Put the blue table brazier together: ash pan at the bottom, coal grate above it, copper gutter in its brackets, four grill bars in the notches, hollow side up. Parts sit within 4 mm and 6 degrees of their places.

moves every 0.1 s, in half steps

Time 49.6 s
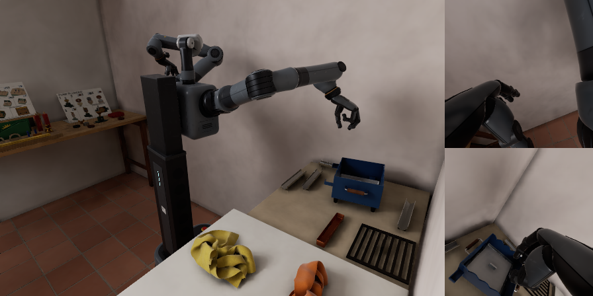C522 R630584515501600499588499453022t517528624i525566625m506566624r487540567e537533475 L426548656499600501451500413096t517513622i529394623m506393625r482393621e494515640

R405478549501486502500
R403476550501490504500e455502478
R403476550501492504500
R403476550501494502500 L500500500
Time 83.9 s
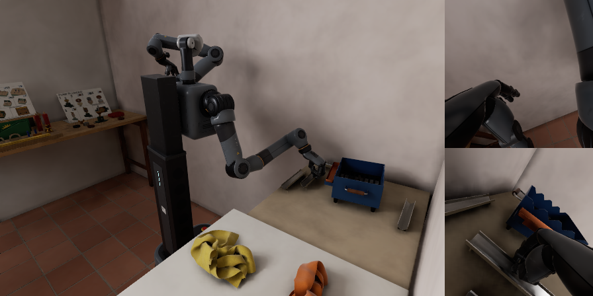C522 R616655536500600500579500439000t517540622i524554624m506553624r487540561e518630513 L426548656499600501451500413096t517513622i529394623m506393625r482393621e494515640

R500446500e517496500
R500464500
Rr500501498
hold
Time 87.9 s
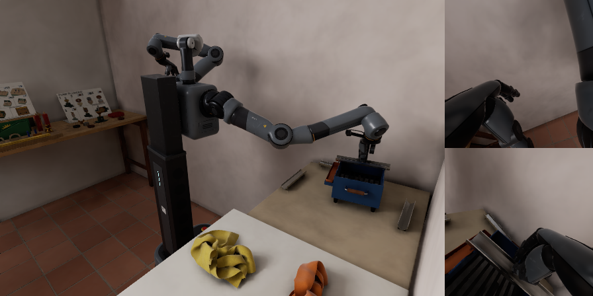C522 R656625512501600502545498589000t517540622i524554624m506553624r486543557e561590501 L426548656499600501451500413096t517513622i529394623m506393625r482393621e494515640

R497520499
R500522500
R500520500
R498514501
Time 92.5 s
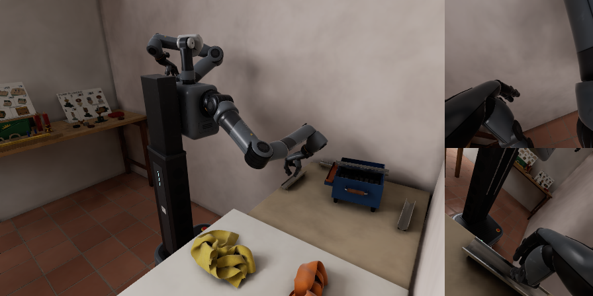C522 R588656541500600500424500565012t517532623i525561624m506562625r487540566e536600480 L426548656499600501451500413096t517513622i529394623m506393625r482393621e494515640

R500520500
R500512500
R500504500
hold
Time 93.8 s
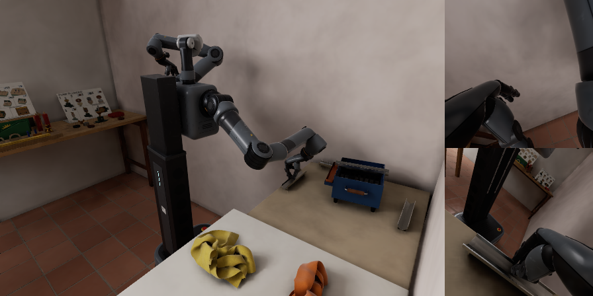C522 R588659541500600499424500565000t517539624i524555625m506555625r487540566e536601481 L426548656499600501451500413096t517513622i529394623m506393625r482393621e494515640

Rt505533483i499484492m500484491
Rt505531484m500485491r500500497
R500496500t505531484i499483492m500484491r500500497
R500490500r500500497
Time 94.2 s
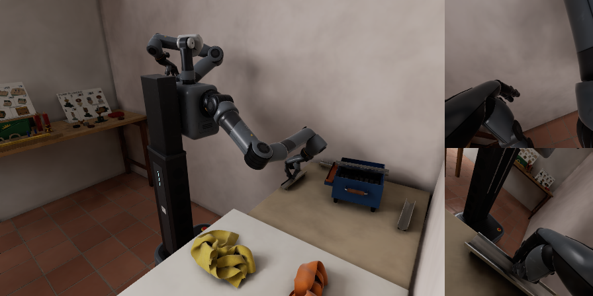C522 R588659541500600499424500565000t516541623i524554624m506554624r487540562e536601481 L426548656499600501451500413096t517513622i529394623m506393625r482393621e494515640

R500478500r500500497
R499464498
R500450500r500501497
R498448501
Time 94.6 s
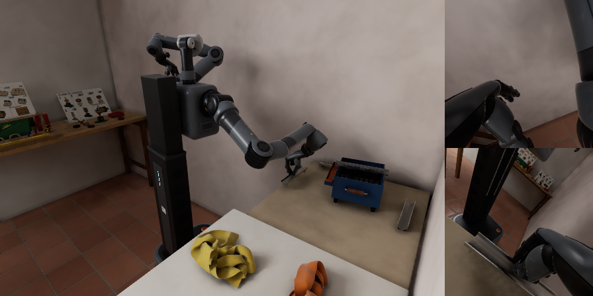C522 R588652541500600499424500565000t516541623i524554624m506554624r487540559e536599480 L426548656499600501451500413096t517513622i529394623m506393625r482393621e494515640

R498464501
Rr500501499
R500498500
hold
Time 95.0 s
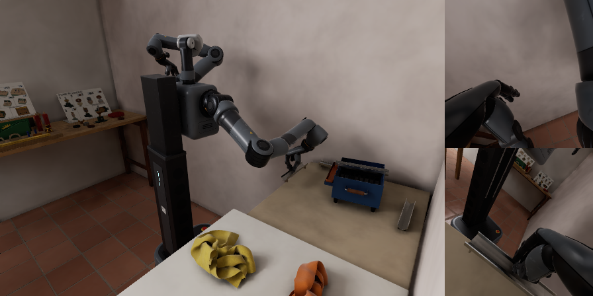C522 R588648541500600499424500565000t516541623i524554624m506554624r487542557e537598479 L426548656499600501451500413096t517513622i529394623m506393625r482393621e494515640

R504494499500502500500
R526466494500514500500
R550438490500526500500
R563424487500534500500
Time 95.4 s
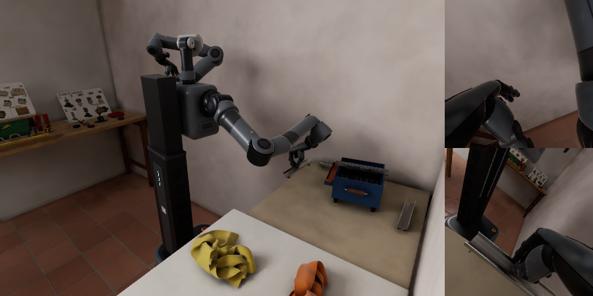C522 R591643540500600500429500570000t516541623i524554624m506554624r487542557e538596479 L426548656499600501451500413096t517513622i529394623m506393625r482393621e494515640

R567424485500538500500
R567428485502540499500
R566434488502540499500
R568442487500538500500
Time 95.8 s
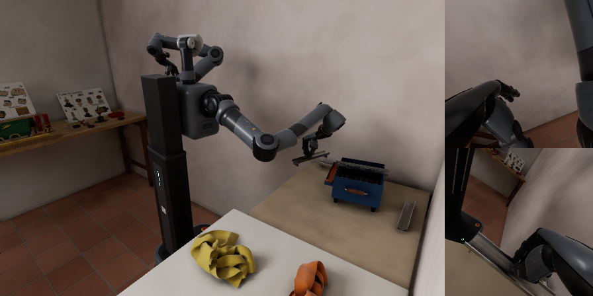C522 R607626537500600501455499589000t516541623i524554624m506554624r487542557e543592480 L426548656499600501451500413096t517513622i529394623m506393625r482393621e494515640

R570448486500538500500
R573456485502540499500
R575462482502538499500
R575468482499538498500
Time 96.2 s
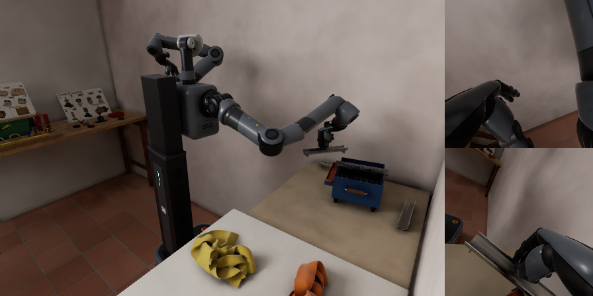C522 R623617533499600502482498598000t516541623i524554624m506554624r487542557e549588483 L426548656499600501451500413096t517513622i529394623m506393625r482393621e494515640

R576474480499538498500
R578480479499540498500
R577488477499540498500
R576496475499538498500
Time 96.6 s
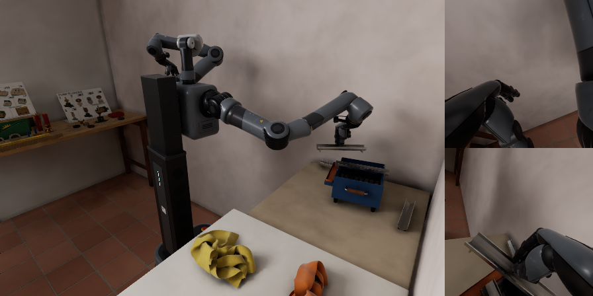C522 R639613529500600501511499599000t516541623i524554624m506554624r487542557e556584488 L426548656499600501451500413096t517513622i529394623m506393625r482393621e494515640

R576506475499538498500
R577522477499538498500
R573538479499538498500
R562546483499532496500
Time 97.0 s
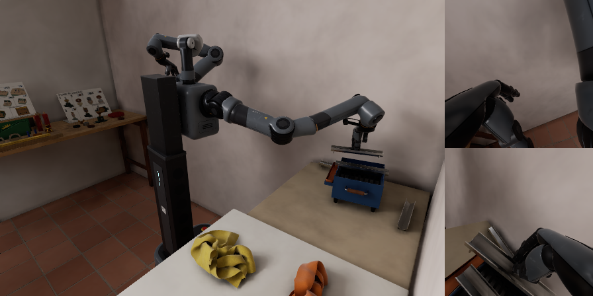C522 R655617523500600502538498592000t516541623i524554624m506554624r487542557e562581496 L426548656500600501451500413096t517513622i529394623m506393625r482393621e494515640

R547544488499526496500
R525526493
R507510497499504498500
hold
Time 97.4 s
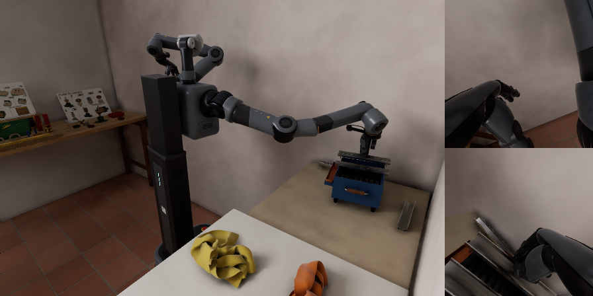C522 R662623521501600502549498587000t516541623i524554624m506554624r487542557e564582500 L426548656499600501451500413096t517513622i529394623m506393625r482393621e494515640

hold
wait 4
R498498501
hold
Rt506531483r500501499
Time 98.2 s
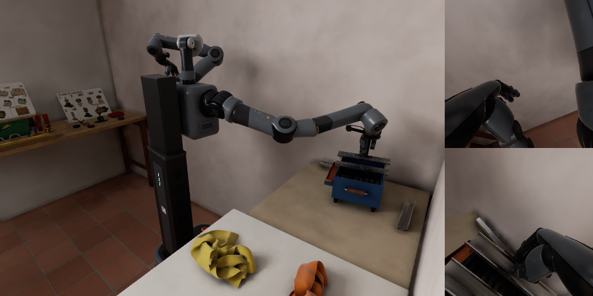C522 R662624521501600501549498587000t516541623i524554624m506554624r487542557e564582500 L426548656499600501451500413096t517513622i529394623m506393625r482393621e494515640

hold
R498502501
R498506501496500500500
R498512501
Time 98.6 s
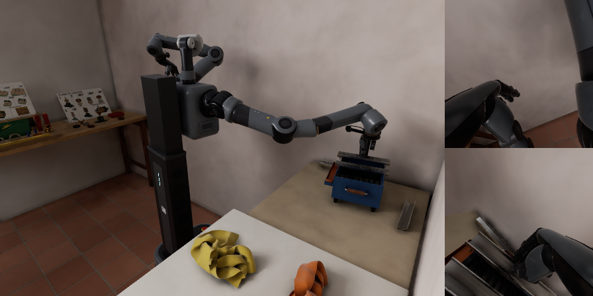C522 R662624521501600500549499587000t516541623i524554624m506554624r486543556e564583500 L426548656499600501451500413096t517513622i529394623m506393625r482393621e494515640

R501518502
R501522502
R500520500
R497518499
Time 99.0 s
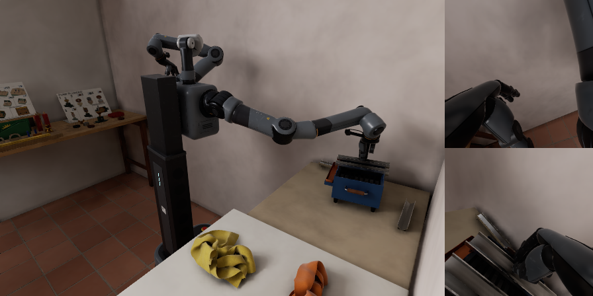C522 R662628522502600500549500587000t516541623i524554624m506554624r486543556e564584500 L426548656499600501451500413096t517513622i529394623m506393625r482393621e494515640

R498512501
R500506500
hold
hold
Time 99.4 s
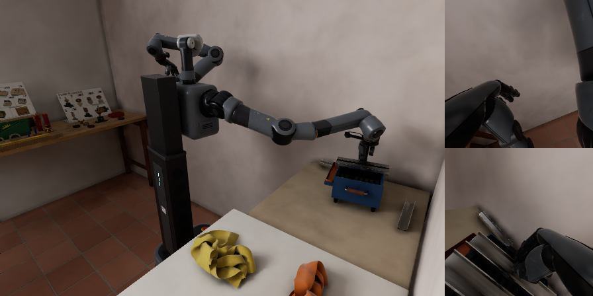C522 R662631522502600500549500587000t516541623i524554624m506554624r486543556e564585501 L426548656499600501451500413096t517513622i529394623m506393625r482393621e494515640

hold
hold
hold
R498496501
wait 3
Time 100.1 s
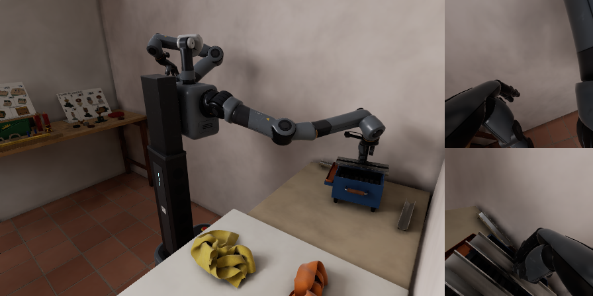C522 R662631522502600500549500587000t516541623i524554624m506554624r486543556e564585501 L426548656499600501451500413096t517513622i529394623m506393625r482393621e494515640

R500502500t503516494i499491497m500492496
R500504500t499500500i500499500m500499500
Rt500499500i500501500m500501500
Rt500499500i500502500m500502500
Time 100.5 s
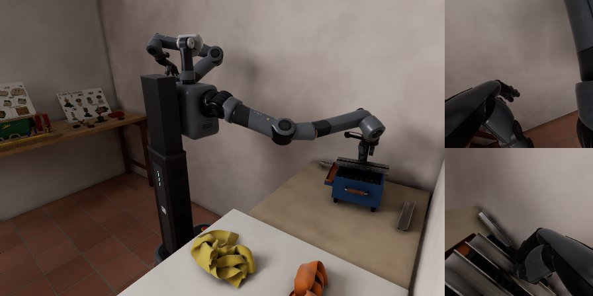C522 R662631522502600500549499587000t516539623i524556625m506555625r486543556e564585501 L426548656499600501451500413096t517513622i529394623m506393625r482393621e494515640

R500498500t500499499i500502499m500502499
R500492500t500498499i500503499m500502499
R500480500t500495500i500504500m500504500r500499504
R498470505r500499505
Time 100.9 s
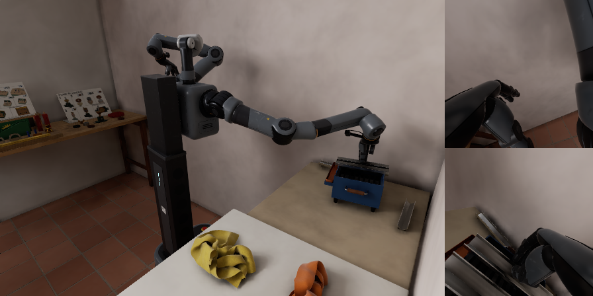C522 R662628522502600499549500587008t516535623i525560624m506559624r487542558e564584501 L426548656499600501451500413096t517513622i529394623m506393625r482393621e494515640

R489470538506504498500m500503501r500500506e483506477
R479480574513508495500r500499505e470524466
R473502592516510492500m500501500r500499505
R472524594518510491500
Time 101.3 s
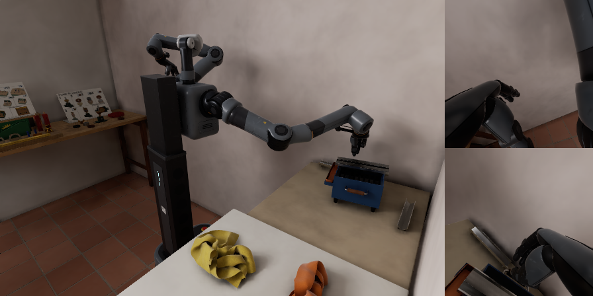C522 R658626537507599508554490584011t516533623i525561625m506561625r487541565e559588495 L426548656499600501451500413096t517513622i529394623m506393625r482393621e494515640

R471546592516510492500r500499502
R472558584514512492500
R472570579512514493500
R475572574512516493500
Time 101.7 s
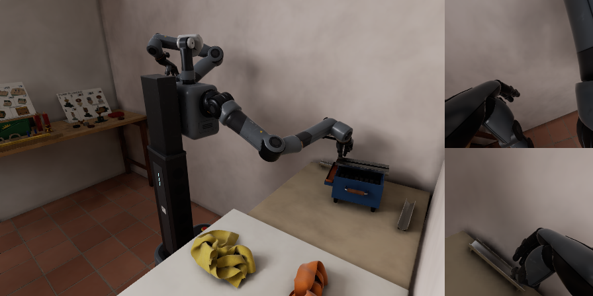C522 R652639556513598516561479577011t516533623i525561625m506561625r487540566e551600495 L426548656499600501451500413096t517513622i529394623m506393625r482393621e494515640

R477566564510514494500
R483558549507510495500
R490536530503504497500
hold
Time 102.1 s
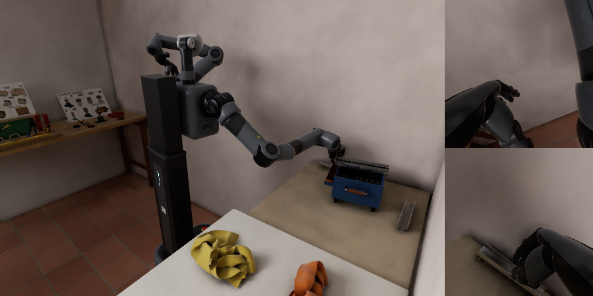C522 R650649565517597519564474572011t516533623i525561625m506561625r487540566e547608499 L426548656499600501451500413096t517513622i529394623m506393625r482393621e494515640

hold
hold
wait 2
R502502499
hold
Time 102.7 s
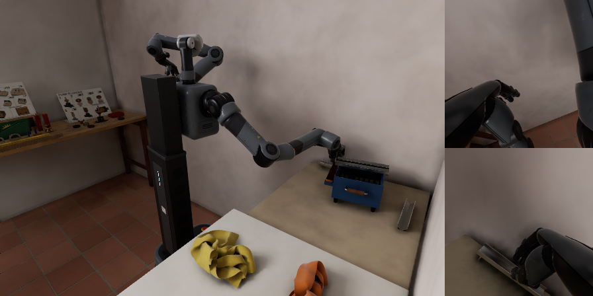C522 R650649565517597519564474572011t516533623i525561625m506561625r487540566e547609499 L426548656499600501451500413096t517513622i529394623m506393625r482393621e494515640

hold
hold
R499514498
R501530497500498500500
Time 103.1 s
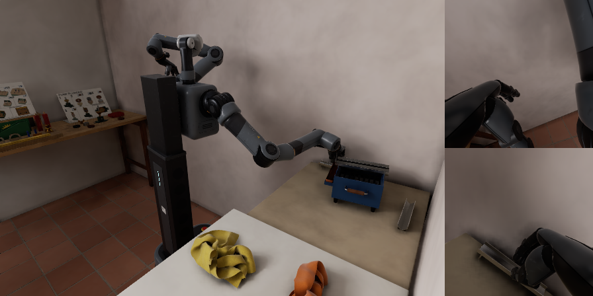C522 R650651565517597519564474572011t516533623i525561625m506561625r487540566e547609499 L426548656499600501451500413096t517513622i529394623m506393625r482393621e494515640

R502538499
R503536501
R501528504
R501518502
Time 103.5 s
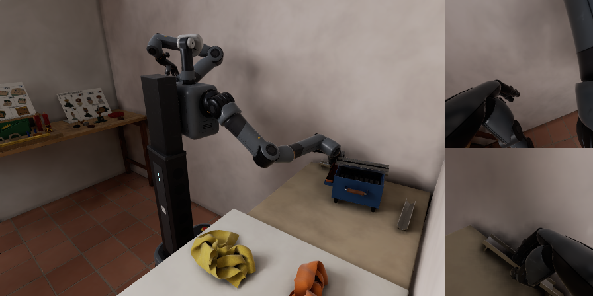C522 R650658565517597520563474573011t516533623i525561625m506561625r487540566e547610502 L426548656499600501451500413096t517513622i529394623m506393625r482393621e494515640

R500508500
R500504500
hold
hold
R500500500t501501501i500497500m500497500
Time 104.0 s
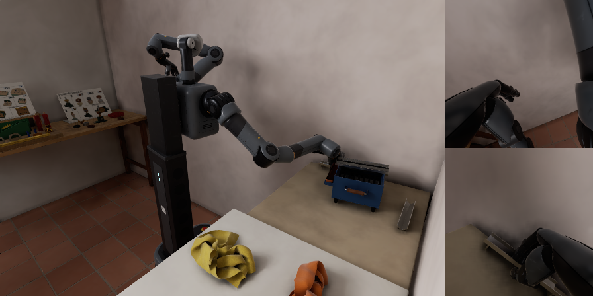C522 R650659565517597520564474573011t516533623i525561625m506561625r487540566e547610502 L426548656499600501451500413096t517513622i529394623m506393625r482393621e494515640

R500502500t501504501i500495500m500495500
Ri500495500m500495500
Rt500506500i500501500m500497500
Rt500506500i500502500m500501500
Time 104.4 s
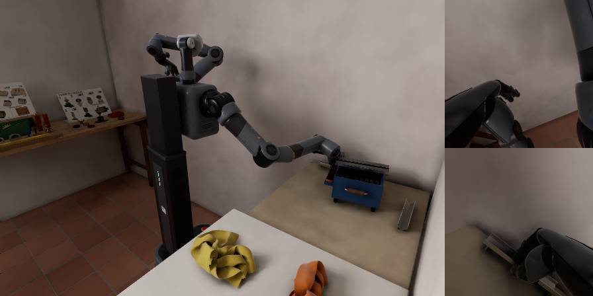C522 R650660565517597520564474573003t517537624i524557625m506557625r487540566e547611502 L426548656499600501451500413096t517513622i529394623m506393625r482393621e494515640

Rt500504498i500497499m500498499
Rt502515494i499489497m500492496r500500498
Rt503526487i499484494m500485493r500500497
Rt504531483i499483492m500484491r500500497
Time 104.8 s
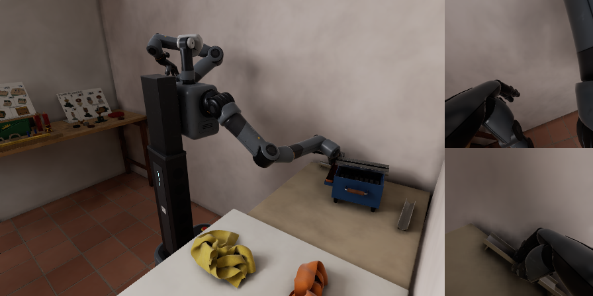C522 R650660565517597520564474573000t517541623i524555624m506556624r487540565e547611502 L426548656499600501451500413096t517513622i529394623m506393625r482393621e494515640

Rt505530484i499484493r500500497
R497496499t505530484i499483493m500484491r500500497
R497492499r500500497
R499478498r500500497
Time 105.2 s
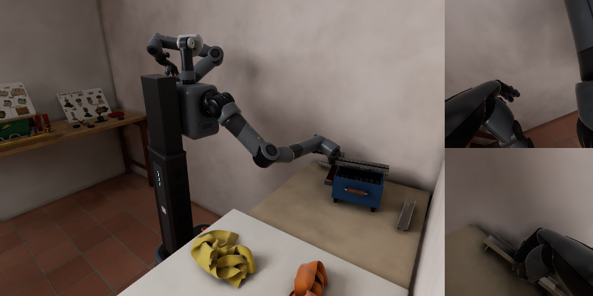C522 R650659565517597519563474573000t516542622i524555625m506555624r487540561e547611502 L426548656499600501451500413096t517513622i529394623m506393625r482393621e494515640

R499462496
R496450495i499483492r500501498
R494446496
R495462498
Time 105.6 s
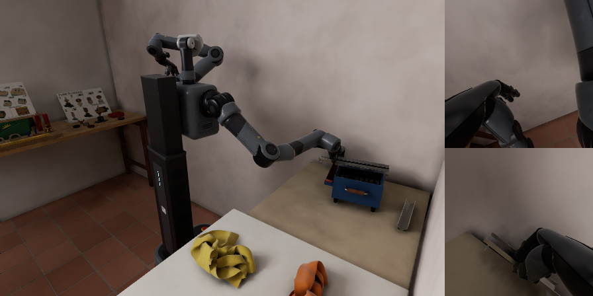C522 R650650564517597519564474573000t516542623i524555625m506555624r487541558e547608499 L426548656499600501451500413096t517513622i529394623m506393625r482393621e494515640

Rt505529485m500484491r500501499
hold
hold
hold
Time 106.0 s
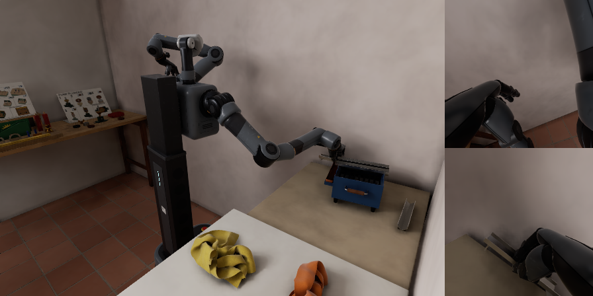C522 R649649564517597519564474573000t516542623i524555625m506555624r487542557e547608498 L426548656499600501451500413096t517513622i529394623m506393625r482393621e494515640

hold
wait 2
R498460488500498500500
R498420473500496500500
R500396460501492497500
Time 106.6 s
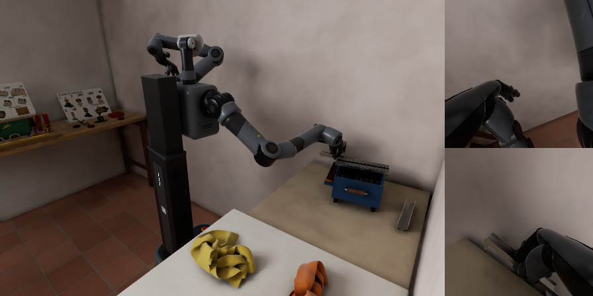C522 R649643562517597520563474573000t516542623i524555625m506555624r487542557e547605495 L426548656499600501451500413096t517513622i529394623m506393625r482393621e494515640

R500402449501488497500
R504418432500480500500
R504434415500476500500
R496454401501482497500
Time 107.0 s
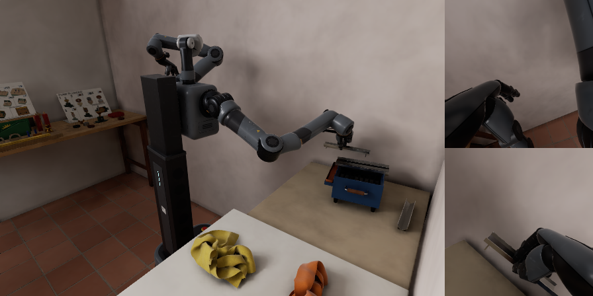C522 R649623548515596522553473581000t516542623i524555625m506555624r487542557e548597488 L426548656499600501451500413096t517513622i529394623m506393625r482393621e494515640

R487468394501490497500
R479474390502496499500
R478472393502502499500
R478474393
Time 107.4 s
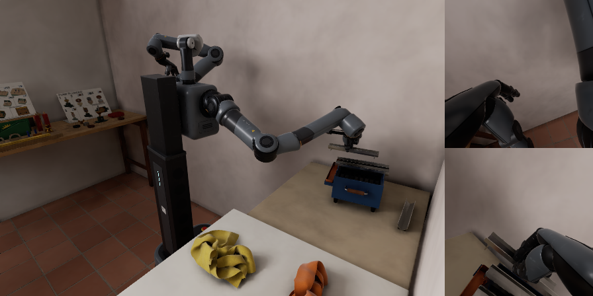C522 R646618528515596524549472582000t516542623i524555625m506555624r487542557e542594481 L426548656499600501451500413096t517513622i529394623m506393625r482393621e494515640

R481478394500502500500
R485502394500500500500i499482492r500501499
R488526402500498500500
R491544426500498500500
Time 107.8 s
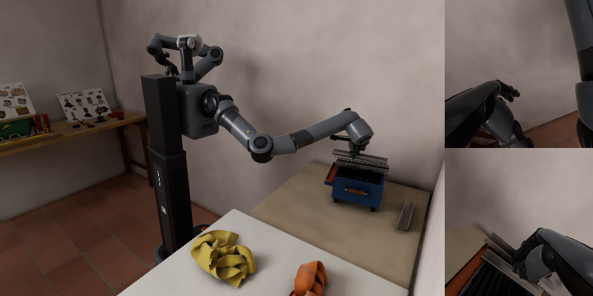C522 R642617503516596525549471582000t516542623i524555625m506555624r486543556e538593477 L426548656499600501451500413096t517513622i529394623m506393625r482393621e494515640

R494546451500498500500
R497528475
R500506494t506528486
R500498500499500498500
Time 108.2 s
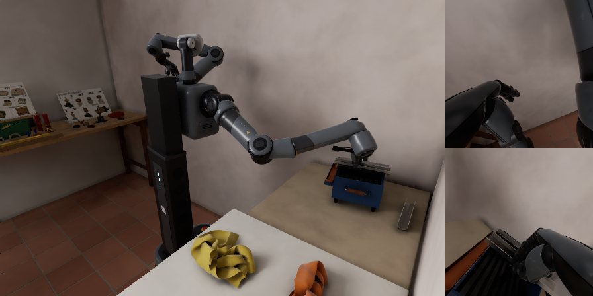C522 R641624497515596525548470582000t516542623i524555625m506555624r486543556e538594478 L426548656499600501451500413096t517513622i529394623m506393625r482393621e494515640

hold
hold
R499500503495498498500
R500502504490496497500
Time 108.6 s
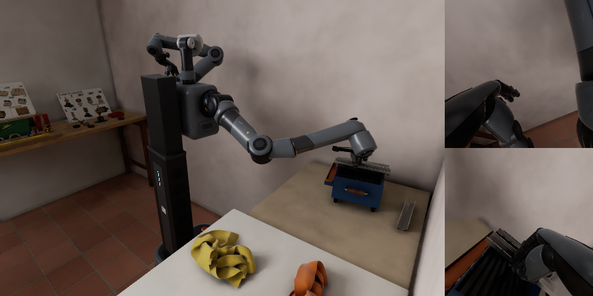C522 R641624497516596524548471583000t517542623i524555625m506555624r486543556e538594477 L426548656499600501451500413096t517513622i529394623m506393625r482393621e494515640

R500504504
R499508503
R498514501
R499516498499500498500
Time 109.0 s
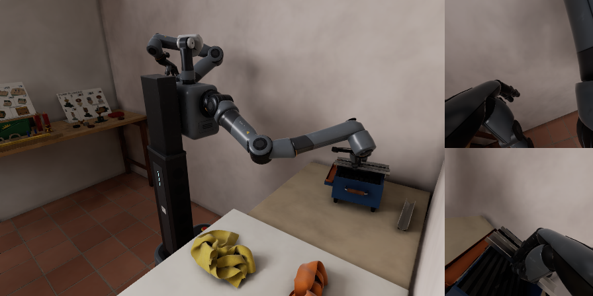C522 R641626497517596521546473584000t517542623i524555625m506555624r486543556e538594478 L426548656499600501451500413096t517513622i529394623m506393625r482393621e494515640

R500518500
R500518500
R500514500i498481491
R500510500
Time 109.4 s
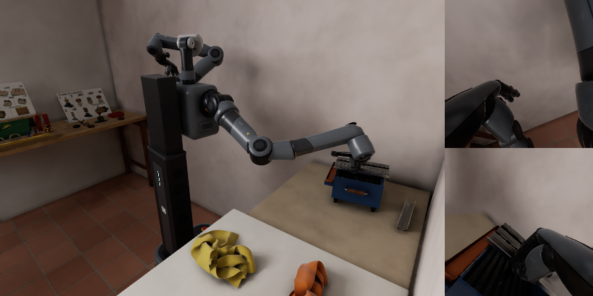C522 R641630497517596521546473585000t517542623i524555625m506555624r486543556e538596478 L426548656499600501451500413096t517513622i529394623m506393625r482393621e494515640

R498506501
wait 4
R500500500
R499498498
hold
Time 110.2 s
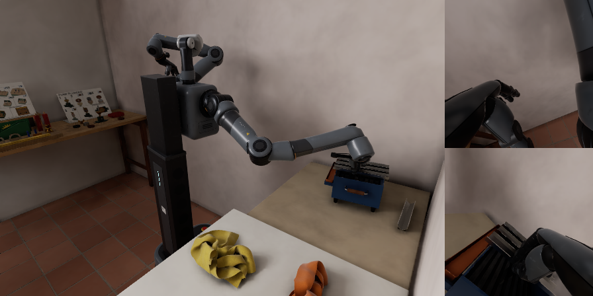C522 R641631497517596521546473585000t517542623i524555625m506555624r486543556e538596479 L426548656499600501451500413096t517513622i529394623m506393625r482393621e494515640

R499494496
R497490497
R496480495
R497472493500502500500
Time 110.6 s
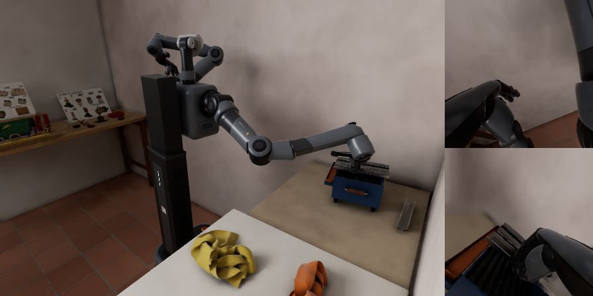C522 R641629496517596521546473584000t517542623i524555625m506555624r486543556e537596478 L426548656499600501451500413096t517513622i529394623m506393625r482393621e494515640

R499470487501514502500
R502476482500526504500e480490480
R504484477498532507500t505527487
R506490476498534507500
